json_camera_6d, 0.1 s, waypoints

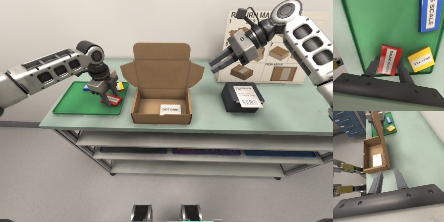R 168 -159 472, -71 43 56, 2 -78 62, 32. L -238 -52 583, 0 62 78, 33 -74 59, 49. Base. Head 0 52. Camera 443, 0 -62 -78
{"right": {"position": [0.168, -0.159, 0.472], "rotation": [-0.706, -0.455, -0.543, 0.024, -0.782, 0.623], "gripper": 0.032}, "left": {"position": [-0.238, -0.052, 0.583], "rotation": [-0.946, -0.253, 0.205, 0.325, -0.739, 0.589], "gripper": 0.049}, "base": [0.000, 0.000, 0.000], "head": [-0.002, 0.901]}

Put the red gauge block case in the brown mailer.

{"right": {"position": [0.168, -0.159, 0.472], "rotation": [-0.710, -0.448, -0.543, 0.023, -0.786, 0.618], "gripper": 0.032}, "left": {"position": [-0.236, -0.066, 0.559], "rotation": [-0.946, -0.252, 0.205, 0.325, -0.740, 0.589], "gripper": 0.039}, "base": [0.000, 0.000, 0.000], "head": [0.015, 0.888]}
